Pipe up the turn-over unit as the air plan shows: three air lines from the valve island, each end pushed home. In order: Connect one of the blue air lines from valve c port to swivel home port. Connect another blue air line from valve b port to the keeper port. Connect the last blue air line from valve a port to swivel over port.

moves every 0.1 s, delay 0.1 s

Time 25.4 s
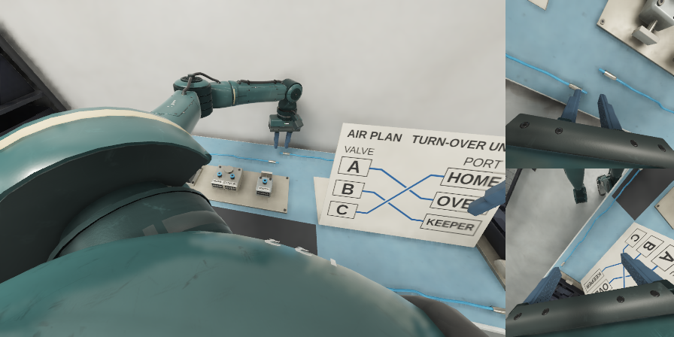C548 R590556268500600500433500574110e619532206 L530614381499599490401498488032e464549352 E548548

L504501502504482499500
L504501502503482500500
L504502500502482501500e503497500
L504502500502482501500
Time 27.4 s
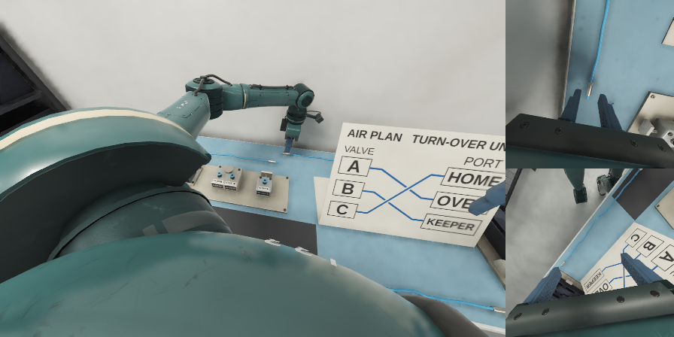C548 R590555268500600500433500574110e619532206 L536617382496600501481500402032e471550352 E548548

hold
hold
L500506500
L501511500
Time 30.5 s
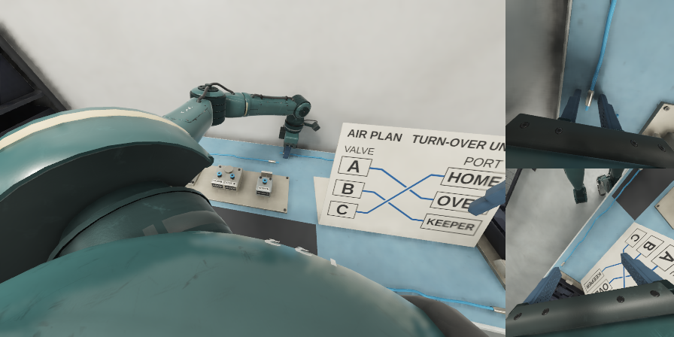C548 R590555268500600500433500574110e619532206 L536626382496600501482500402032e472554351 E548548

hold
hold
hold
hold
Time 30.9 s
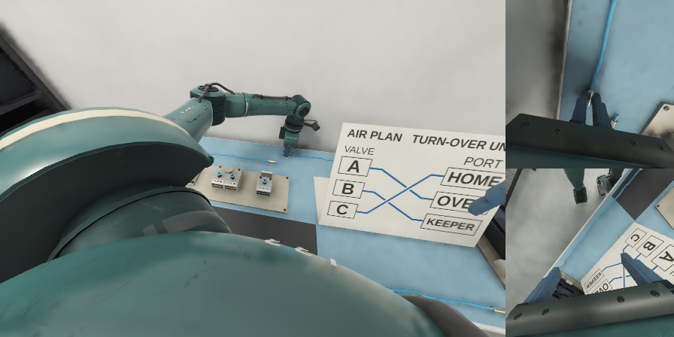C548 R590555268500600500433500574110e619532206 L536626382496600501482500402011e472554351 E548548

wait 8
L499499500
L498498500
L498497500
L497495500
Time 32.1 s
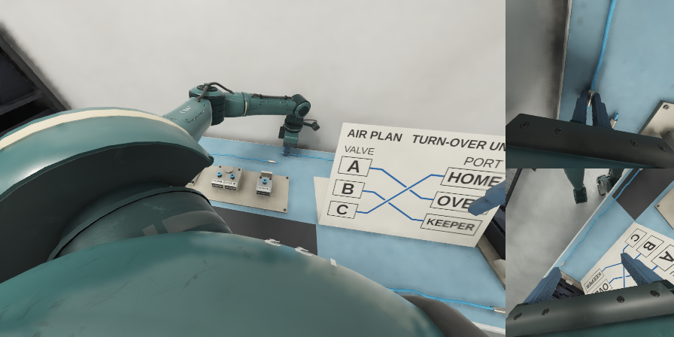C548 R590555268500600500433500574110e619532206 L536625382496600501482500402010e472554352 E548548

L497494500
L497493500500500499500
L497493500
L497493501
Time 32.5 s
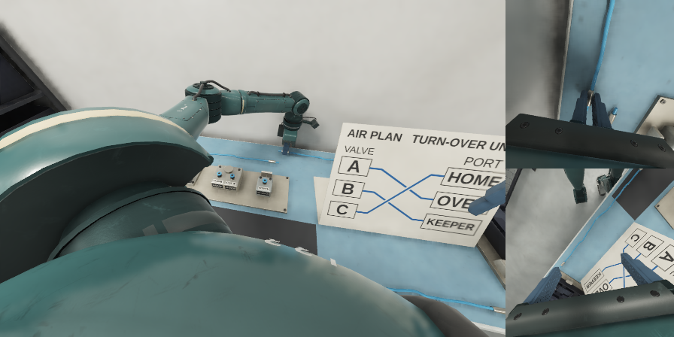C548 R590556268500600500433500574110e619532206 L534623382496600501482501402010e470553352 E548548

L498494501
L499495500
L499496500
hold
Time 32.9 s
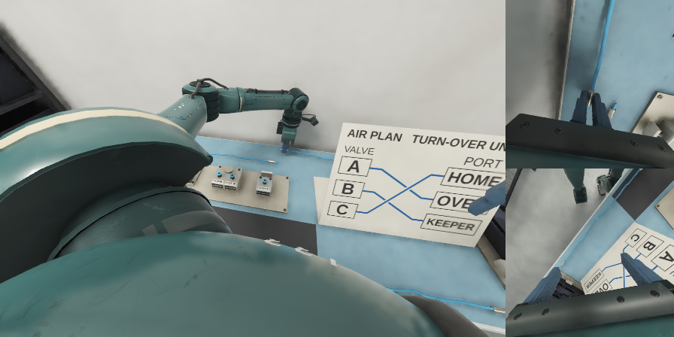C548 R590556268500600500433500574110e619532206 L533620382497600501482501402010e468552352 E548548

L499499501
hold
hold
hold
L495500501
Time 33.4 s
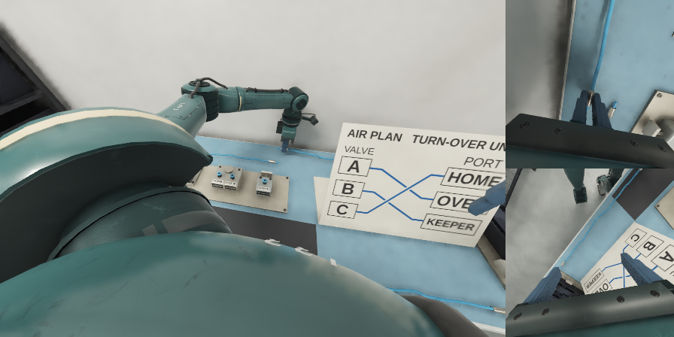C548 R590555268500600500433500574110e619532206 L533619383497600501482501402010e468552352 E548548

L489501502
L482501503
L477500503
L471500505
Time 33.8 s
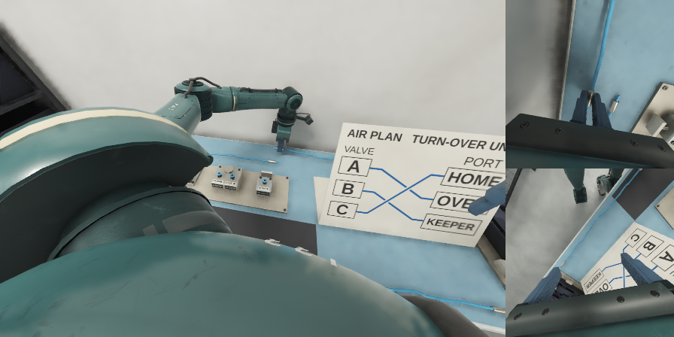C548 R590556268500600500433500574110e619532206 L529620383497600501482501402010e464551352 E548548

L468500505
L467500506
L467500506
L466500506
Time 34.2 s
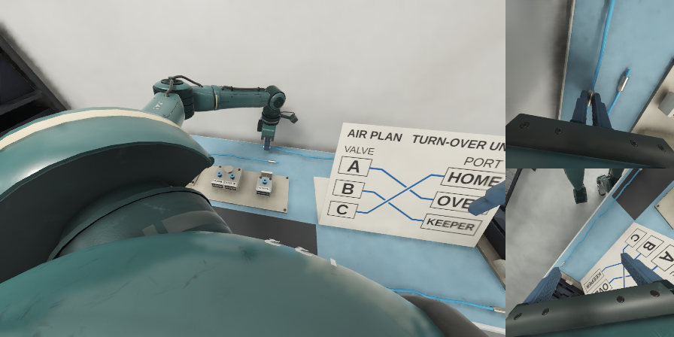C548 R590555268500600500433500574110e619532206 L514620386497600501482501402010e452550351 E548548

L466499506
L467499505
L467500505
L466500505
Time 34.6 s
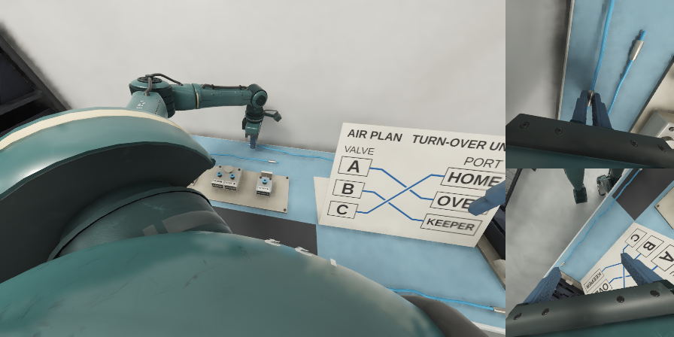C548 R590555268500600500433500574110e619532206 L501619388497600501482501402010e441548348 E548548

L466500505
L467500506
L468501506500500501500
L468500506
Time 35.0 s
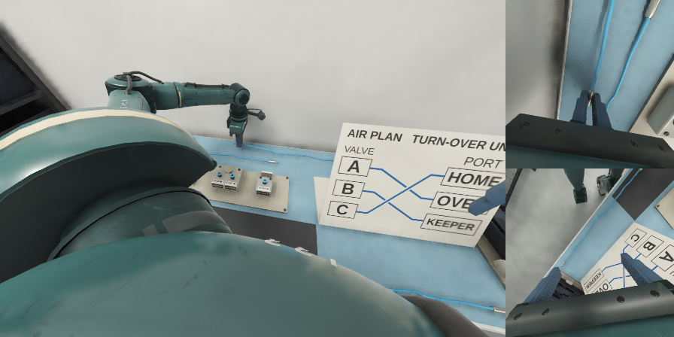C548 R590555268500600500433500574110e619532206 L484620391497600501482501402010e431546345 E548548

L469500506
L468500506
L468499507
L468498507
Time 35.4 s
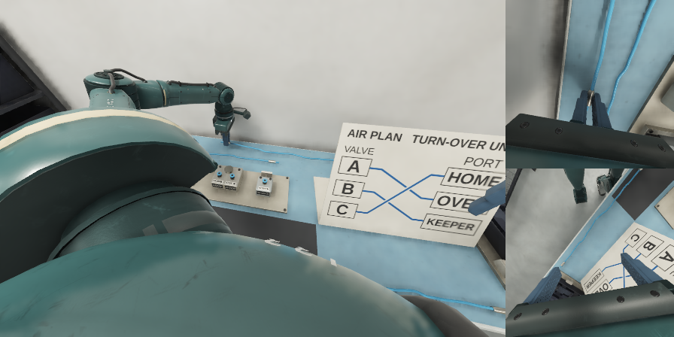C548 R590556268500600500433500574110e619532206 L472620393496600501482501402010e425543341 E548548

L468498506
L468499507
L468500509
L467500508
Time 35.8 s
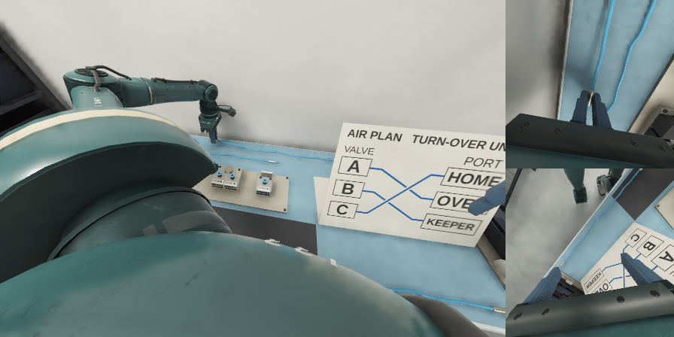C548 R590555268500600500433500574110e619532206 L458619396496600501482501402010e419541337 E548548

L466500507
L466499507
L466499506
L466500506
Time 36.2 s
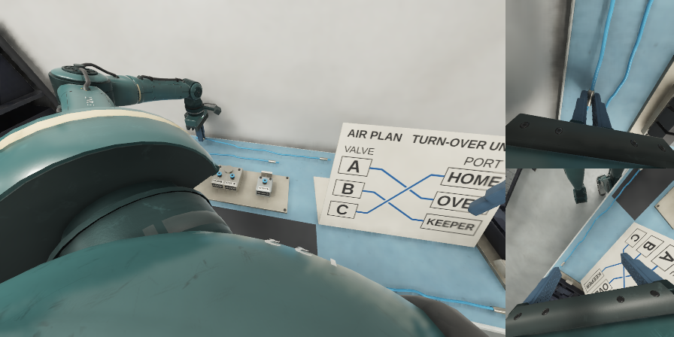C548 R590555268500600500433500574110e619532206 L444619399496600501482501402010e416539335 E548548

L467501506
L468500506
L468500505
L467500505
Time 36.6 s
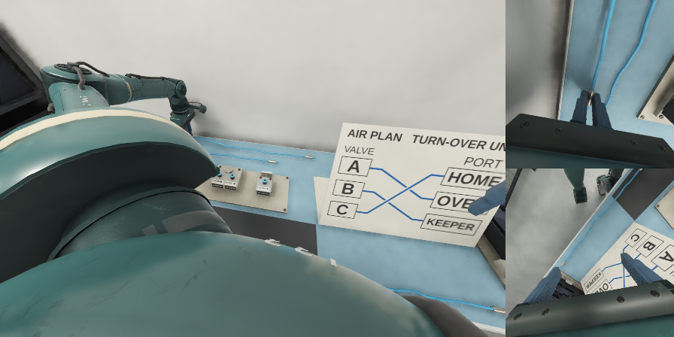C548 R590555268500600500433500574110e619532206 L427619402496600501482501402010e414538333 E548548

L467499505
L470499505
L474500505
L479500504
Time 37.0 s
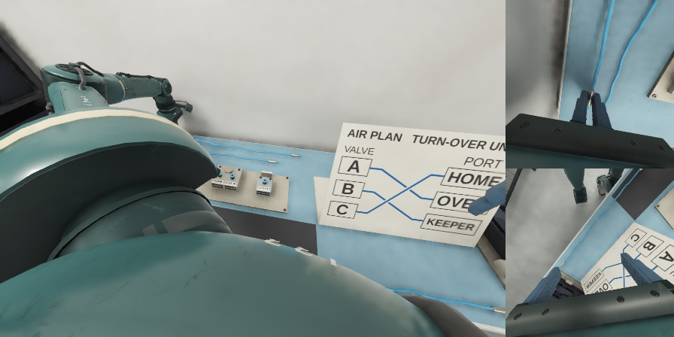C548 R590555268500600500433500574110e619532206 L414619404496600501482501402010e414538333 E548548

L485500503
L492500502
hold
L500500500
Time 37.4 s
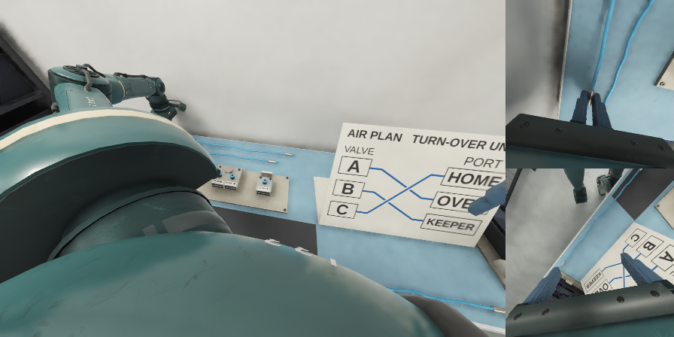C548 R590555268500600500433500574110e619532206 L408619405496600501482501402010e415539334 E548548

hold
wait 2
L503500501 B500501501
L507500502 B499502503
L512500503500501500500 B498503506
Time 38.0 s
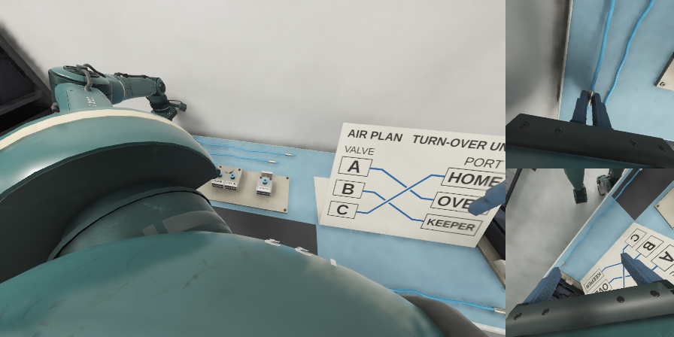C548 R590556268500600500433500574110e619532206 L409619405496600501482501402010e415539334 E548548

L515500503500502500500 B497504509
L519500504500502500500 B496505511
L523501505500503500500 B495506513
L527501506500503500500 B495506515
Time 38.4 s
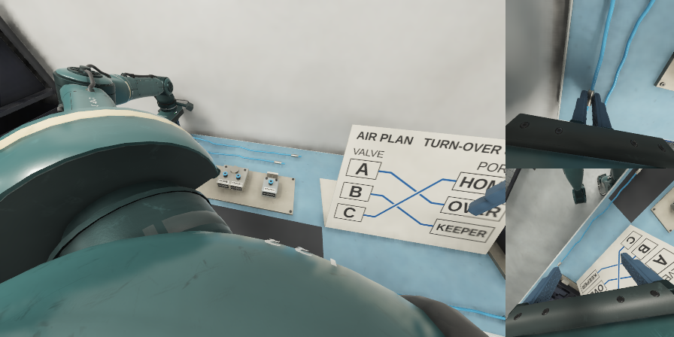C548 R590556268500600500433500574110e619532205 L417619407496600502480501402010e417539335 E548548

L530500506500503499500 B494507516
L534500507500504499500 B494509518
L536500507500504500500 B493510520
L538501506500504500500 B493510521
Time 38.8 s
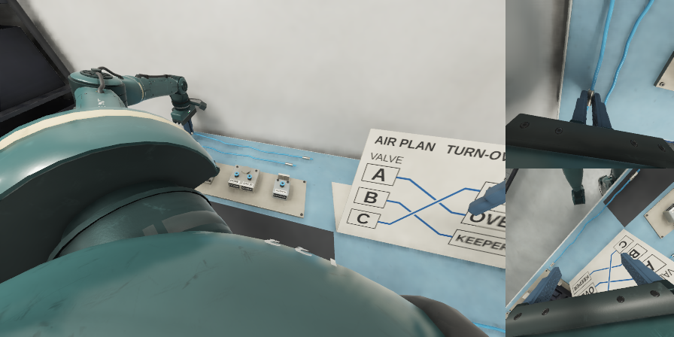C548 R590556268500600500433500574110e620532205 L430619410496600502474501403010e421542338 E548548

L541500505500504500500 B492510522
L542499505500504500500 B492510522
L543500505500505500500 B492510523
L543500504500505500500 B492511523
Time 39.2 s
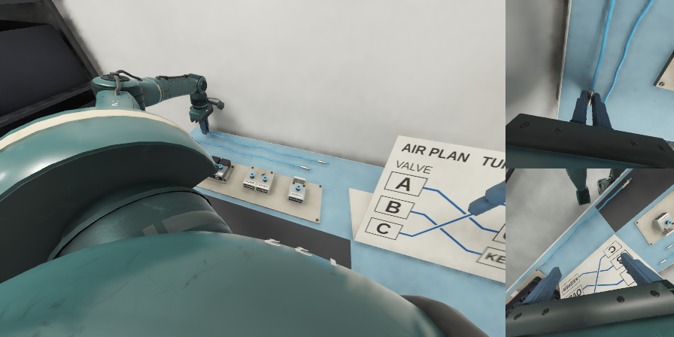C548 R590555268500600500433500574110e620532205 L448619412496600502468501405010e428545342 E548548

L543500503500504500500 B492511524
L542500502500504500500 B492511523
L541500502500504500500 B492510523
L539500501500504500500e523502509 B492510522
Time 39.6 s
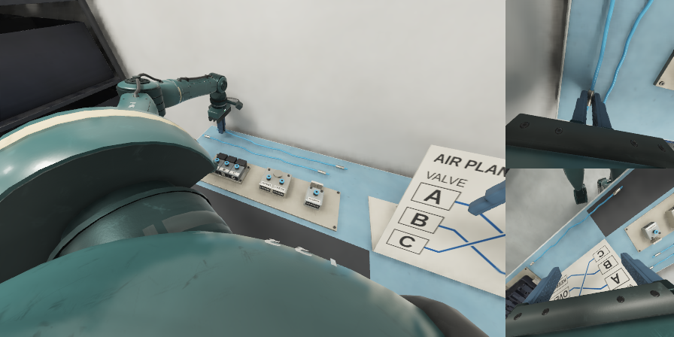C548 R590555268500600500433500574110e620532205 L467619414496600502462501408010e437548346 E548548

L538500500500504500500 B493509521
L536500500500504500500 B493509519
L533500499500504500500 B494508517
L529500499500503500500 B495508516
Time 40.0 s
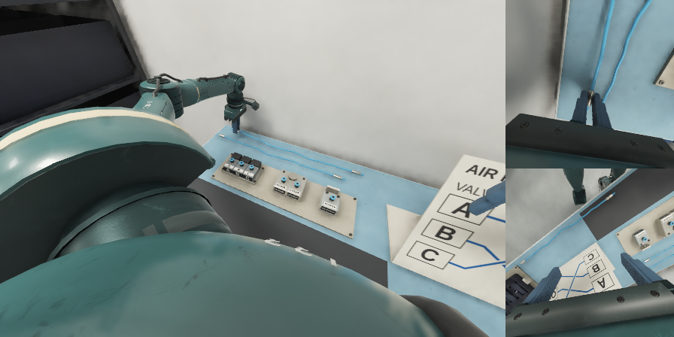C548 R590555268500600500433500574110e619531206 L481619414496600502457500410010e446549350 E548548

L526500499500502499500 B495507514
L522500499500502499500 B495506512
L517499499500502500500 B496504510
L514499499 B498503508
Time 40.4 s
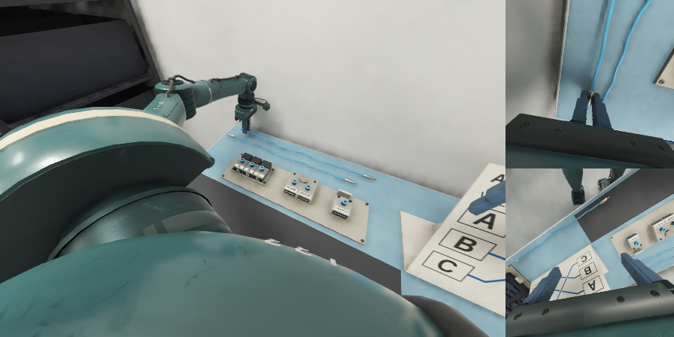C548 R590555268500600500433500574110e619531205 L494619413497600502453501412010e454551351 E548548

L510500499500501500500 B499502505
L505501500 B499502503
L510500501500502500500
L513500500 B500501502
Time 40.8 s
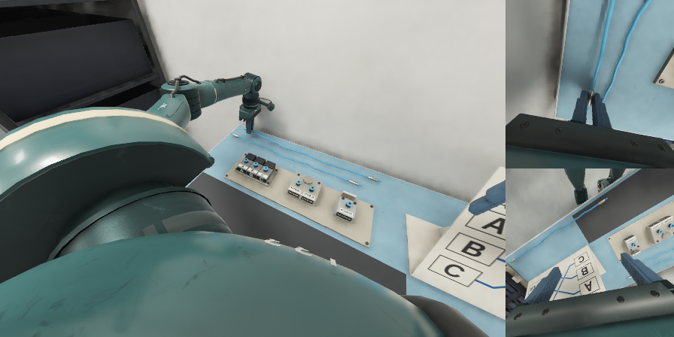C548 R590555268500600500433500574110e619531206 L497619413497600502452500412010e456551351 E548548

L513500498500502500500 B501502504
L512500497500502500500 B501504508
L516500495500502500500 B500506510
L519500494500502500500 B500507512
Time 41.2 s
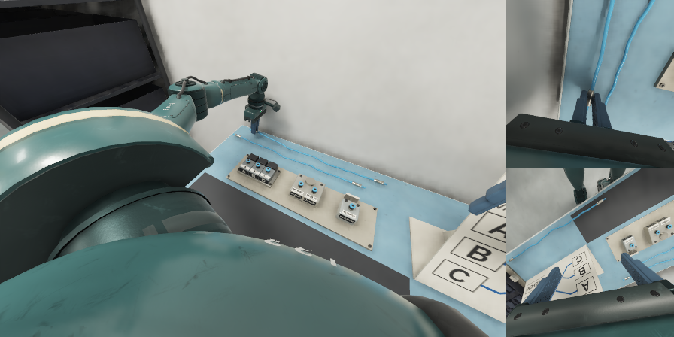C548 R590555268500600500433500574110e619531205 L503619412497600502449500414010e461552352 E548548

L523500492500503500500 B501508514
L526500490500504500500 B501510516
L529500489500504500500 B501511518
L531500488500504500500 B501511519
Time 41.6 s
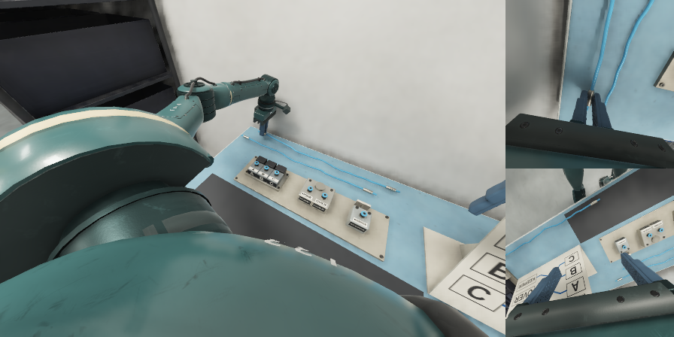C548 R590555268500600500433500574110e619531205 L514619408497600503445500416010e466552352 E548548

L533500487500504500500e520498499 B501511521
L536500485500504500500 B501512522
L536500485500504500500 B502513523
L536500483500505499500 B502514523
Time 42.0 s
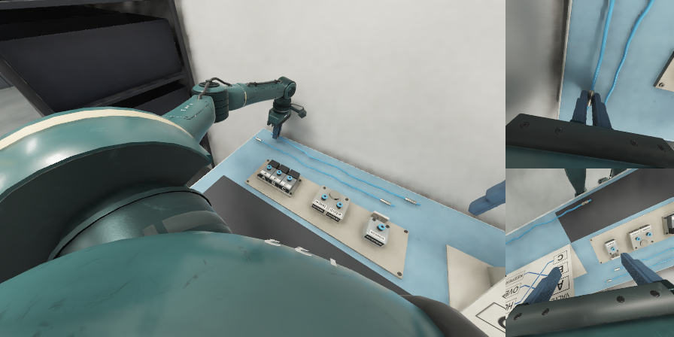C548 R590555268500600500433500574110e619531206 L527619404497600503441500419010e474552352 E548548

L536500483500505499500 B501514523
L535500482500504500500 B501513523
L535500481500504500500 B501513523
L534500481500505500500 B501513522
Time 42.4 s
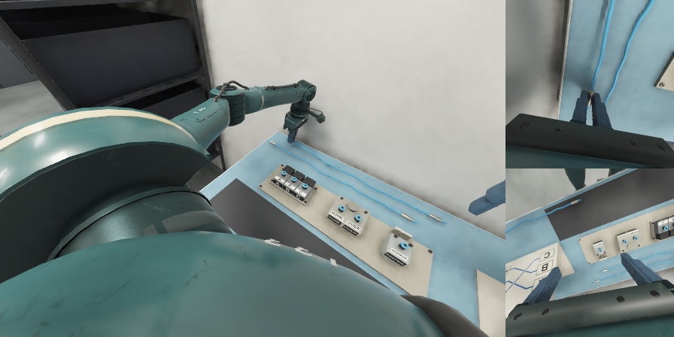C548 R590555268500600500433500574110e619531206 L542619396497600503435501424010e485553350 E548548

L532500481500505500500 B501513522
L530500482500504500500 B501512521
L528500483500504500500 B501511520
L525500484500503500500e521496491 B501510517
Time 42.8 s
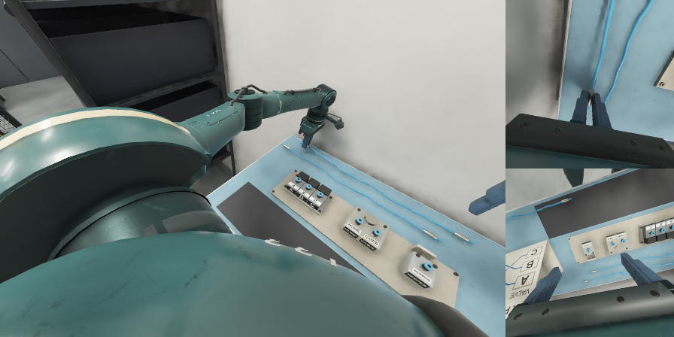C548 R590555268500600500433500574110e619531205 L558619387498600503430500429010e497554345 E548548

L523499485500503500500 B501509516
L521499486500503500500 B501508514
L517500488500502500500 B501507512
L513500491500502500500 B501506510
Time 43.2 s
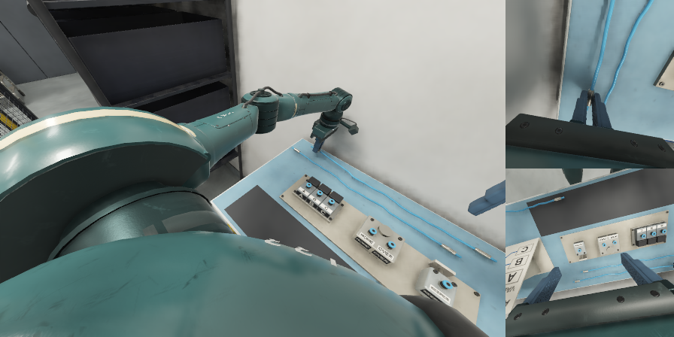C548 R590556268500600500433500574110e619532205 L568619381497600503427500432010e505553341 E548548

L510500493 B501504507
L506500496 B500502505
L504500498
hold
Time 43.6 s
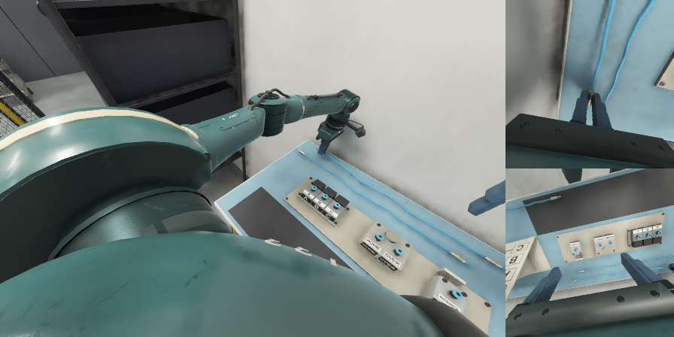C548 R590556268500600500433500574110e619532206 L571619378497600503426500433010e509553339 E548548

hold
L500500500
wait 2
E496500
E477500
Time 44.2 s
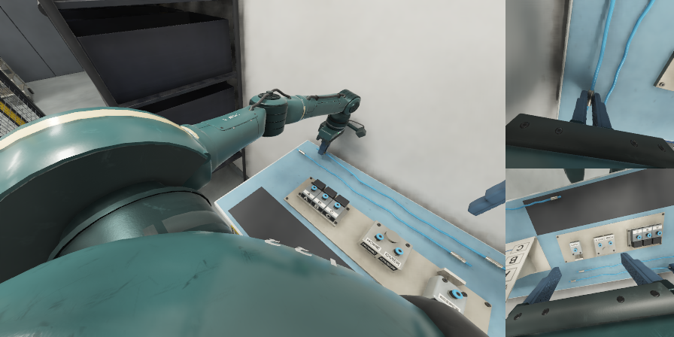C548 R590556268500600500432500574110e619532206 L571619378498600503426500433010e509553339 E548548

E447500
E413500
E386500
E373500
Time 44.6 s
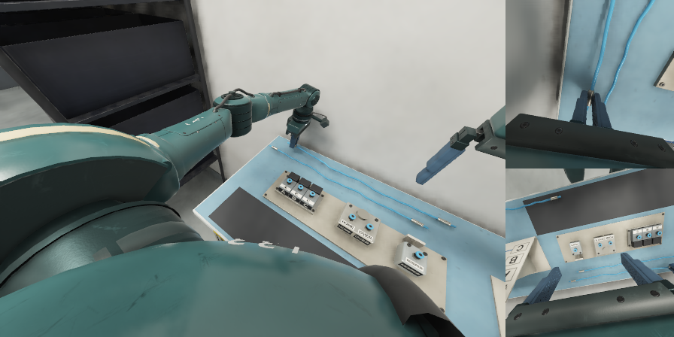C548 R579556288500600500417500555110e621532235 L534619391497600502444500417010e483553338 E534548

E376500
E396500
E430500
hold
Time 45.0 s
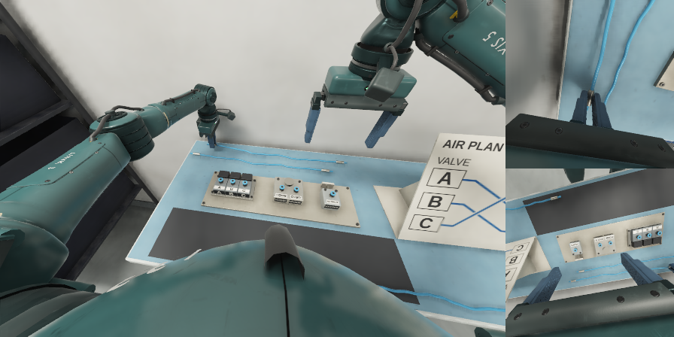C548 R540556319500600500400500508110e604532293 L451619386496600501492500400010e432553315 E505548

hold
hold
hold
hold
hold
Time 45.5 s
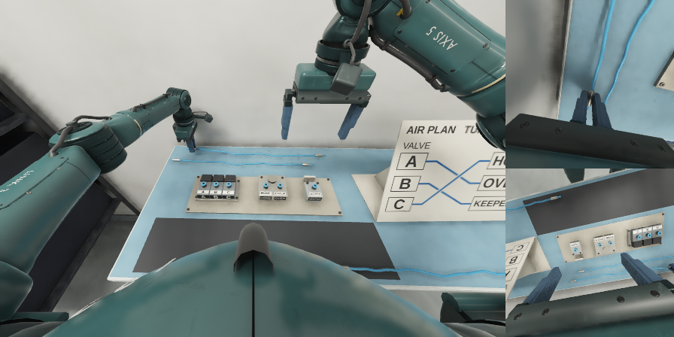C548 R532556322500600500400500499110e598532302 L438619381496600500500500400010e426553309 E500548

R500500501500500500460
R500500505500502500460
R501500509500505500460e500493499
R502501514500509500500e502488497
R503502518501512500460e502486497
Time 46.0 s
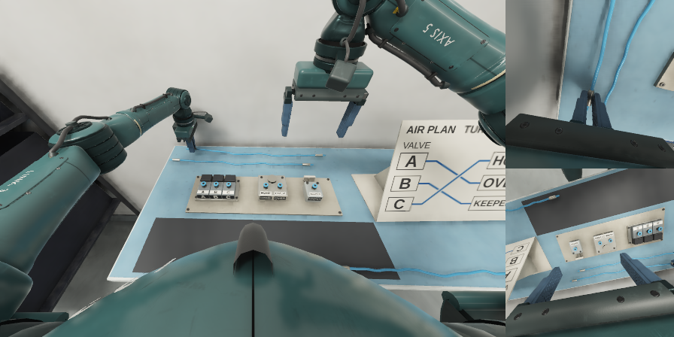C548 R533555324500600500400500505103e598530301 L438619381496600500500500400010e425553309 E500548

R505504520501513499460e501487497
R507506522501514499460e501488497
R508508522501515500460e502490497
R509509522501515500461e502490497
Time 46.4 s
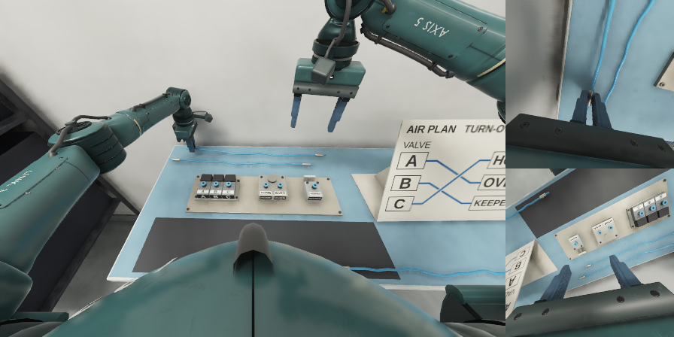C548 R535557333501600501403501525067e598525300 L438619381496600500500500400010e425553309 E500548

R510511521501515500500e501492498
R509512520501515500500
R509513519501515500500
R509515519501515500500
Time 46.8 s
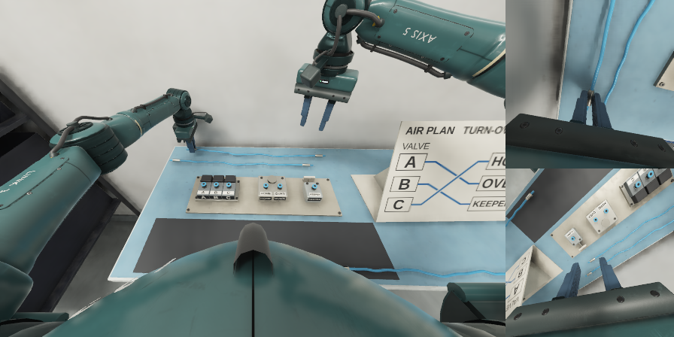C548 R538562341502600502410501544035e599523300 L438619381496600500500500400010e426553309 E500548

R510516520501515499500
R510516520500515499500
R511517520501515500500
R512519519501515500500
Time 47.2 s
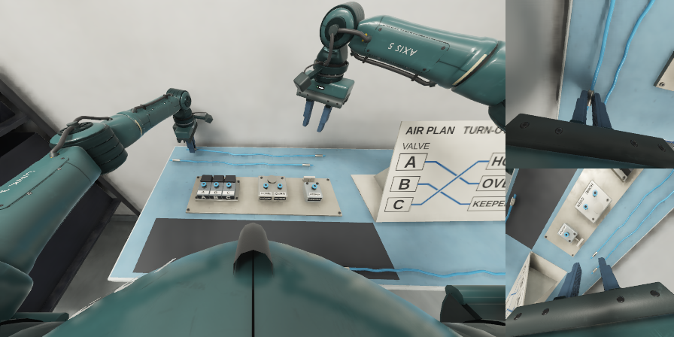C548 R543570351503600502424501565032e597526301 L438619381496600500500500400010e426553309 E500548

R513521519501514499500
R512522518501514499500
R512523518501515500500
R513523518501515500500
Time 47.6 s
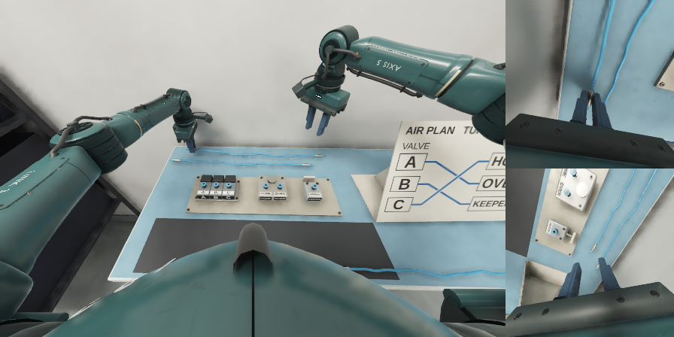C548 R548579359504600502441501580032e596530302 L438619381496600500500500400010e426553309 E500548

R514523519501515499500
R513522518500515499500
R513522517501515500500
R514522516501515500500
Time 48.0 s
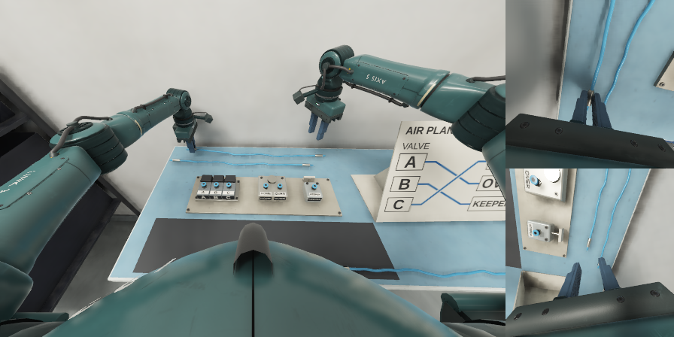C548 R554588366505600501458501591032e594534304 L438619381496600500500500400010e426553309 E500548

R514523516501514500500
R515525516501513499500
R518529515501513499500
R521533512500512500500
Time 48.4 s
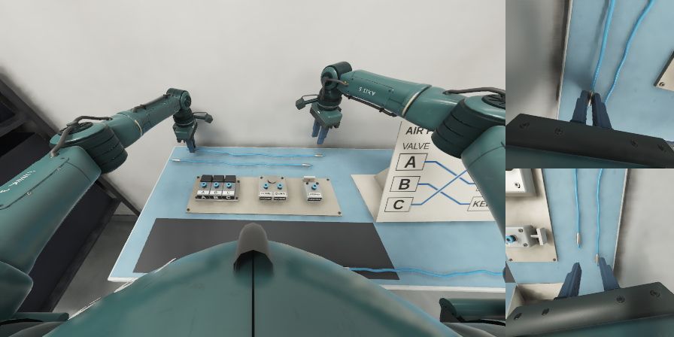C548 R561600374506600501481500598032e590539306 L438619381496600500500500400010e426553309 E500548

R522533510500511500500
R519529509501510500500
R514523507501508500500
R510517504500505500500
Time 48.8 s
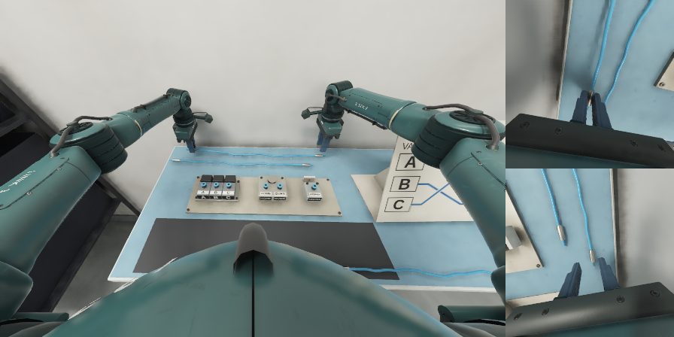C548 R569614379506600500498500600032e586546307 L438619381496600500500500400010e426553309 E500548

R505509502500503500500
hold
hold
hold
R500505500 Le498503500
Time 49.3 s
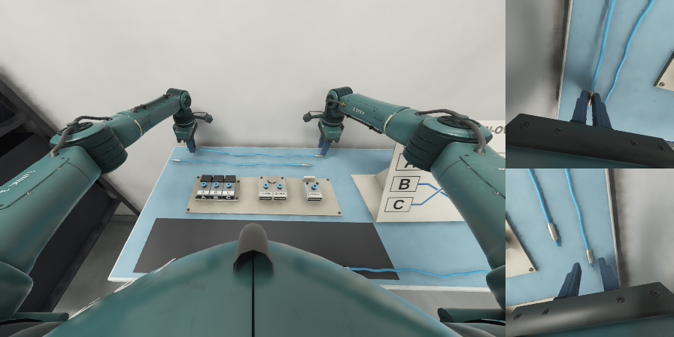C548 R571617379505600500501500600032e584549307 L438619381496600500500500400010e426553309 E500548

R500510500
R500512500
R499511500
R499513500
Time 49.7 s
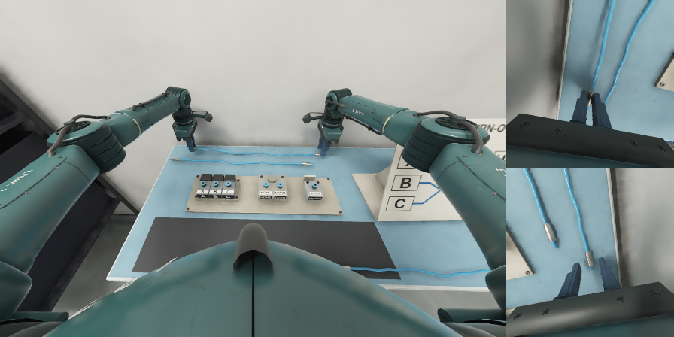C548 R571619379506600500501500600032e584550307 L438618381496600500500500400010e425553309 E500548

R500512500501499500500
R500507500
hold
hold
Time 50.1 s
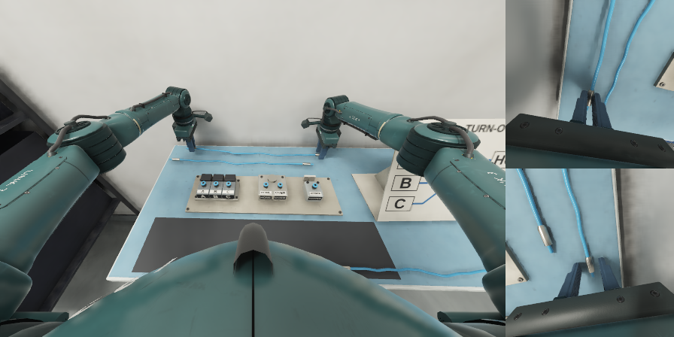C548 R571624379506600501501499600032e583552307 L438618381496600500500500400010e425553309 E500548

hold
R500501500
R501502500
R500502500
hold
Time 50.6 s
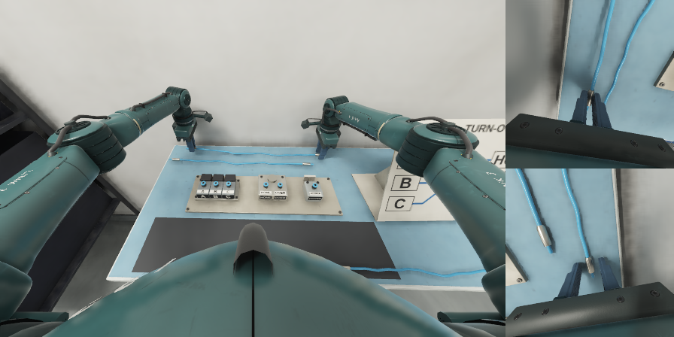C548 R571624379506600501501499600032e583552307 L438618381496600500500500400010e425553309 E500548

R499502500
hold
R499502500
R500500500
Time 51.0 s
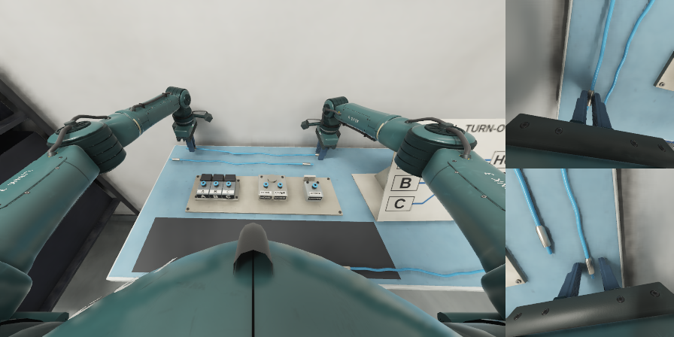C548 R571624380506600501501499600032e582553308 L438618382496600500500500400010e425553309 E500548

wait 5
R500500500500500500467
hold
hold
hold
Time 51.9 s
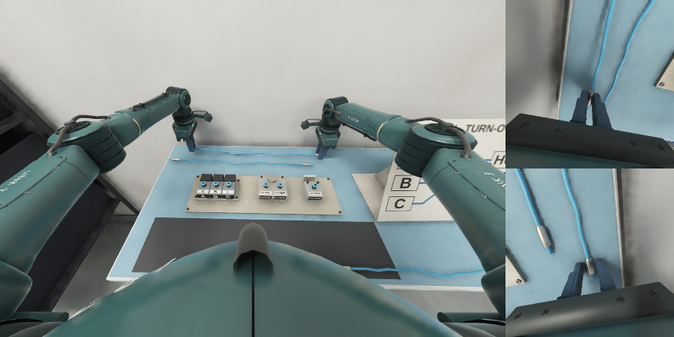C548 R571624379506600501501499600021e582553307 L438618381496600500500500400010e425553309 E500548

hold
hold
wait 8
R497497500500501500500 L500496501501499500500
R493493500501502501500 L500492501503498500500
